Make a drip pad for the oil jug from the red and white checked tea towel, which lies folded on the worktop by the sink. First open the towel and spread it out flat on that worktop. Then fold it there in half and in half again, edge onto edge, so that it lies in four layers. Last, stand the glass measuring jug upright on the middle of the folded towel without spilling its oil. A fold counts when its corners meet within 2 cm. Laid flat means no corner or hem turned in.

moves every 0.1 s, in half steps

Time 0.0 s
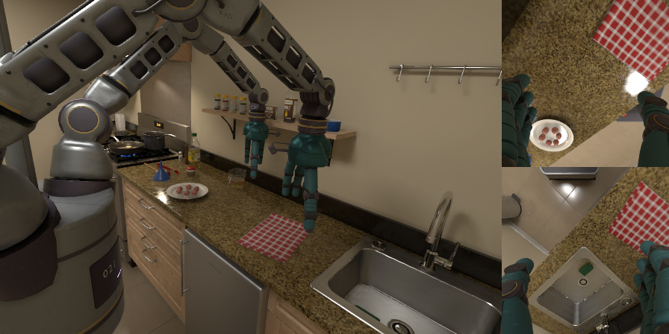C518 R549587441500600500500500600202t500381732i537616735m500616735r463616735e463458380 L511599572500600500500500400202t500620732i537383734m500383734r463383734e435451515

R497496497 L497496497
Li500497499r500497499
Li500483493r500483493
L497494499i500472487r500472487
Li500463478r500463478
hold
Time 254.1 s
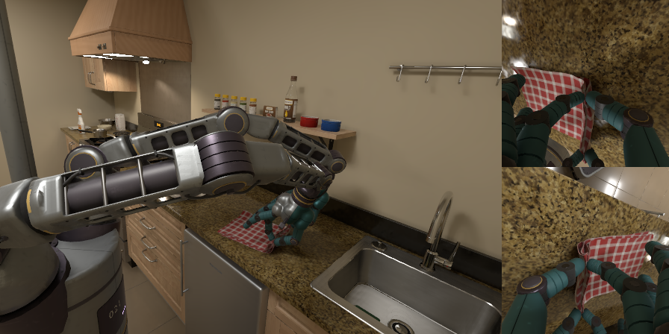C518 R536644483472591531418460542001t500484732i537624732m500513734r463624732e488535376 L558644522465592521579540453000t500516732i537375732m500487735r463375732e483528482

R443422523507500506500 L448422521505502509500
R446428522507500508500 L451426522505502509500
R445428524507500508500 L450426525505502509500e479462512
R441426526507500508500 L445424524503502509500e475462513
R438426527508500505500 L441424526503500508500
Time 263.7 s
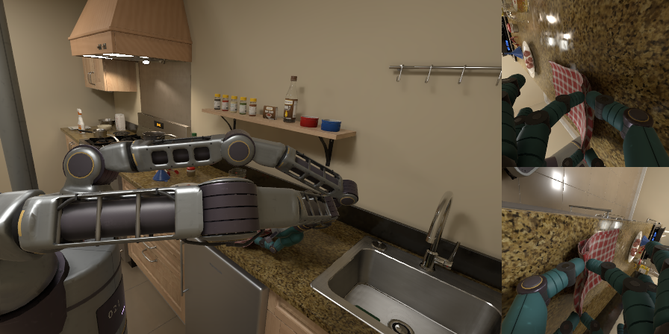C518 R518646482445565552444425535001t500484732i537624732m500513734r463624732e494553359 L546646517441566547551575459000t500515732i537375732m500487735r463375732e492550466

hold
hold
hold
R482464509501500497500 L482464509499500498500
R468434518502500495500 L466432519499502496500
R456412525504500492500 L457408527
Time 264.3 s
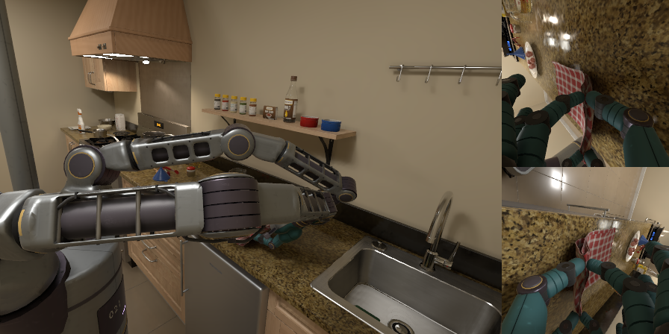C518 R516640485446566553443425534001t500484732i537624732m500513734r463624732e493548357 L544641520441566547551575459000t500515732i537375732m500487735r463375732e490541467

R453414524502502493500 L456410525496500495500
R457418527502502493500 L458418526e468426529
R458422530502500495500 L459422532497498499500e465434532
R455424534503498497500 L455424534
R451428535503498497500 L452424537498498501500
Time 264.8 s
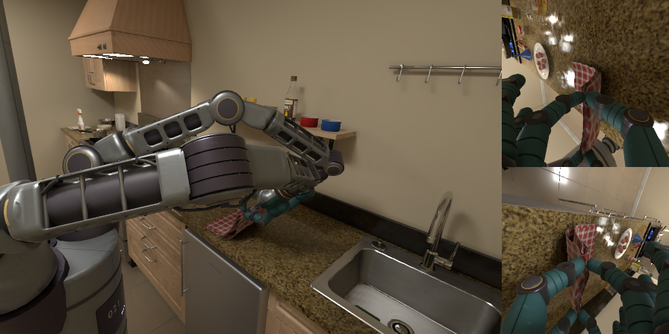C518 R505621492451568554439429534001t500484732i537624732m500513734r463624732e488532355 L533622527444569546554572457000t500515732i537375732m500487735r463375732e480516473

R449428536503500497500 L447426536
R447430536503500497500 L447426536500498500500
R447430536503500497500 L447428536500498500500
R449430536 L450428538500498500500
R447430536504500499500 L448428538498498501500
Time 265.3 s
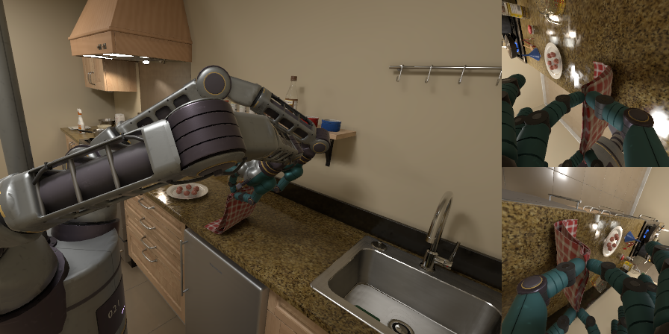C518 R493604502454569555436430533001t500484732i537624732m500513734r463624732e483519357 L521605537445570545555571456000t500515732i537375732m500487735r463375732e467499479

R450432538503500497500 L448430538
R448434538505500496500 L446432539500498500500
R444436540505498496500 L445436542
R442442540 L442438545500498500500
R441444543503498497500 L440444546
